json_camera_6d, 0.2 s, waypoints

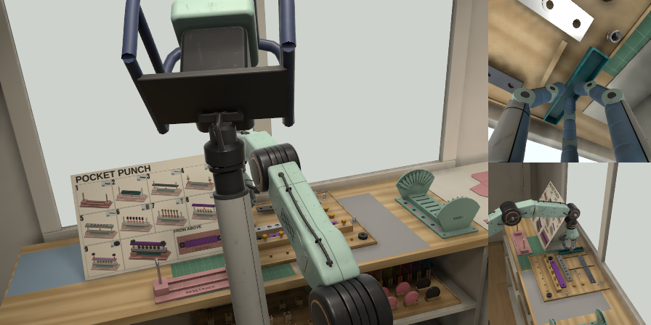R -12 167 1537, 8 92 38, -96 17 -21, 15, tips 0 -16 146, 13 8 147, -13 8 147. Base. Camera 787, -7 -92 -38
{"arm": {"position": [-0.012, 0.167, 1.537], "rotation": [0.262, 0.352, -0.898, -0.962, 0.174, -0.212], "gripper": 0.015, "thumb": [0.000, -0.016, 0.146], "index": [0.013, 0.008, 0.147], "middle": [-0.013, 0.008, 0.147]}, "base": [0.000, 0.000, 0.000]}

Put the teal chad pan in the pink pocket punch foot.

{"arm": {"position": [-0.011, 0.177, 1.541], "rotation": [0.262, 0.355, -0.898, -0.962, 0.173, -0.212], "gripper": 0.016, "thumb": [0.000, -0.016, 0.146], "index": [0.014, 0.008, 0.147], "middle": [-0.014, 0.008, 0.147]}, "base": [0.000, 0.000, 0.000]}
